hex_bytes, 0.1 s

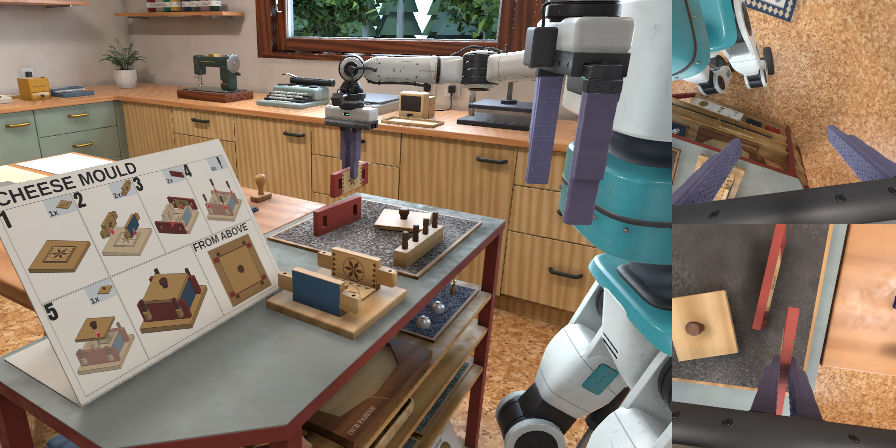R 38 350 1351, -1 100 0, -84 -1 55, 13. L 228 157 537, 0 100 0, -8 0 -100, 128. Base. Camera 462, 0 34 94, 100 0 0

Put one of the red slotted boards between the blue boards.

80B7F97E1800800800FFF800800800800800800000800800800
